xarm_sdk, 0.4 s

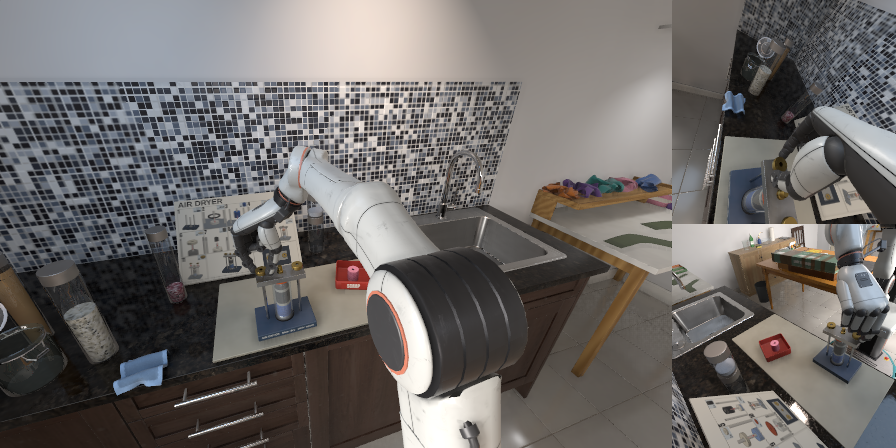R 630 191 198, 0 0 -100, 47 88 0, 11, tips 21 43 177, 22 89 178, 10 64 90, -14 60 80, -31 59 72. Camera 31 136 618, 86 -20 -46, -23 -97 0
arm.set_servo_cartesian([630.4, 190.7, 198.2, -180.0, -0.2, 152.0])
arm.set_gripper_position(71)
arm.move_thumb(21.3, 43.4, 176.7)
arm.move_index(21.8, 88.6, 177.9)
arm.move_middle(9.6, 63.7, 89.5)
arm.move_ring(-13.9, 60.4, 80.0)
arm.move_little(-30.7, 58.8, 72.2)

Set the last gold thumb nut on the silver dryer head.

arm.set_servo_cartesian([630.4, 190.7, 198.1, -180.0, -0.1, 129.9])
arm.set_gripper_position(0)
arm.move_thumb(22.5, 62.2, 171.7)
arm.move_index(24.7, 72.3, 172.5)
arm.move_middle(9.6, 63.9, 89.6)
arm.move_ring(-14.1, 60.7, 79.9)
arm.move_little(-29.9, 58.7, 72.9)
